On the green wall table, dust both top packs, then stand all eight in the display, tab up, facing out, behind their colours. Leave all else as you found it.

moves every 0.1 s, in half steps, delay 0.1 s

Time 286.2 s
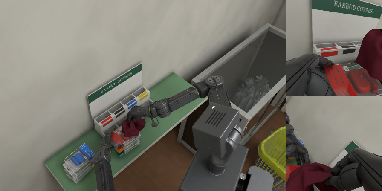C549 R494782450461592503410461521000t517534605i518546607m504542606r491534600l476540592e600741476 L475809435559567545560501420080t515509604i520411604m503413606r490412602l477420590e484776325

hold
R492524477
R484550457
R476572440
R473576434
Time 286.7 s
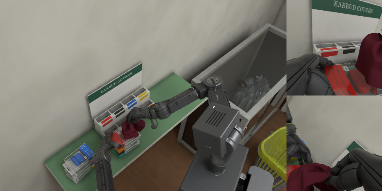C549 R493785448461592503410461521000t517534605i518546607m504542606r491534600l476540592e597743476 L475809435559567545560501420080t515509604i520411604m503413606r490412602l477420590e484776325

R476568440
R480556453
R484550466
R482544473
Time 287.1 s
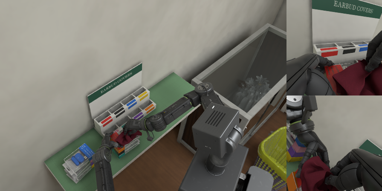C549 R489797438461592503410461521000t517534605i518546607m504542606r491534600l476540592e589753473 L475809435559567545560501420080t515509604i520411604m503413606r490412602l477420590e484776325

R460532461e447534479
R440518449e424532473
R439506456e427522476
R452502476e449512485
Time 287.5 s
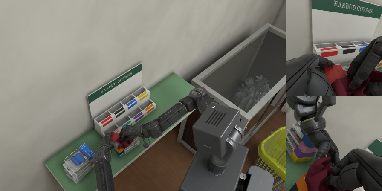C549 R483803433461592503410461521000t517534605i518546607m504542606r491534600l476540592e582759470 L475809435559567545560501420080t515509604i520411604m503413606r490412602l477420590e484776325

R465502501e470504492
R469502511500500503500e479500495
R487502504
R509502492
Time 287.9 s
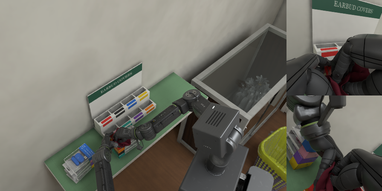C549 R476803431461592503410461521000t517534605i518546607m504542606r491534600l476540592e575760468 L475809435559567545560500420080t515509604i520411604m503413605r490412602l477420590e484776325

R523502486
R530502491
R546500511
R559498530
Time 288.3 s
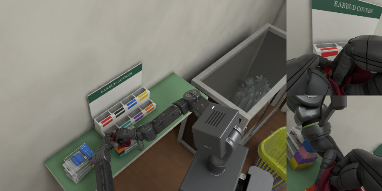C549 R477803430460592504411460521000t517534605i518546607m504542606r491534600l476540592e576761468 L475809435559567545560501420080t515509604i520411604m503413605r490412602l477420590e484776325

R552482531
R529464522
R515440524
R515426536
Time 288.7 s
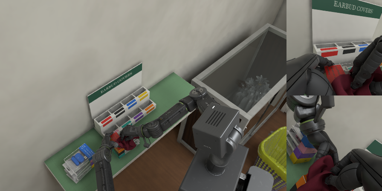C549 R485801434460592504411460521000t517534605i518546607m504542606r491534600l476540592e584758471 L475809435559567545560501420080t515509604i520411604m503413605r490412602l477420590e484776325

R523418553e543436525
R530422563e552432522
R535436566e559434518
R535450560e558446511
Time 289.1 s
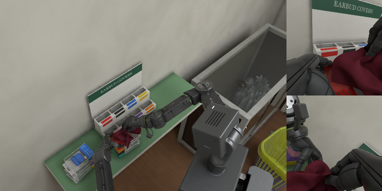C549 R488788441460592504411460521000t517534605i518546607m504542606r491534600l476540592e591748475 L475809435559567545560501420080t515509604i520411604m503413605r490412602l477420590e484776325

R526468542e544468505
hold
hold
hold
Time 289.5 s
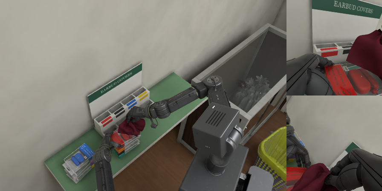C549 R493782449460592504411460521000t517534605i518546607m504542606r491534600l476540592e599742476 L475809435559567545560501420080t515509604i520411604m503413605r490412602l477420590e484776325

hold
hold
hold
hold
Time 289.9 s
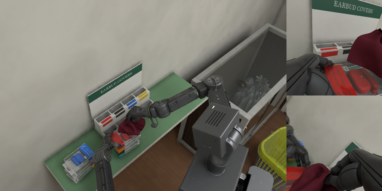C549 R493782450460592504411460521000t517534605i518546607m504542606r491534600l476540592e599742476 L475809435559567545560501420080t515509604i520411604m503413605r490412602l477420590e484776325

hold
hold
hold
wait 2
R512496513493514501500 L500504497t498478503i498513503m500509500r500502500l499500500
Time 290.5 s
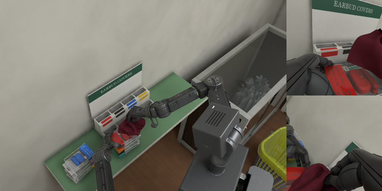C549 R493782449460592504411460521000t517534605i518546607m504542606r491534600l476540592e599742476 L475809435559567545560501420080t515509604i520411604m503413605r490412602l477420590e484776325

R523494527486528503500 L500500497t499491502i499505502m500504500r500501500
R539486543482538504500 L499500496t500501500i500499500m500499500r500499500l500499500
R550476555482542504500 Lt500501500i500499499m500499500r500499500l500498499
R561468564482544504500 L499498493t500501500i500499499m500498500r500498500l500497499
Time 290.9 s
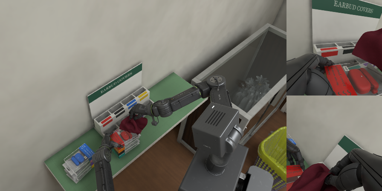C549 R497781454459591502415461537000t517534605i518546607m504542606r491534600l476540592e602741476 L475809435559567545560500420080t516512603i520410604m503412605r490411602l477420590e484776325

R566462572483546502500 L497492491t499500500i500498498m500498499r500497499l500497499
R573462579482546501500 L489470486t499502499i499495497m500495498r500495498l500496498e485484490
R579462585483546500500 L481446483t498505497i499495497m500495497r500496498l500494497
R584464591484546498500 L483430485493502510500t498508495i498491495m500491495r500492495l499486491
